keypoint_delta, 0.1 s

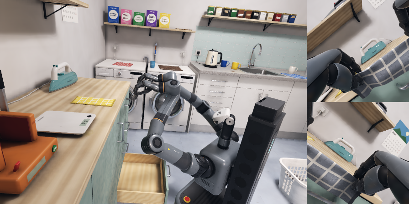R -61 349 1197, -67 74 7, -73 -68 7, 2, tips 16 40 124, 24 57 126, 6 58 126, -13 48 121. L -61 350 1021, -69 73 6, 72 69 -7, 1, tips 18 -45 123, 25 -65 124, 6 -61 126, -13 -55 120. Camera 1282, 3 36 93, 100 -9 0

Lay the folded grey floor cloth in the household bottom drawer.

R511510505506504498512511497t503519493i499485494m500491496r500500499 L511510503506504498511511498t501487495i499506498m500509497r500500500
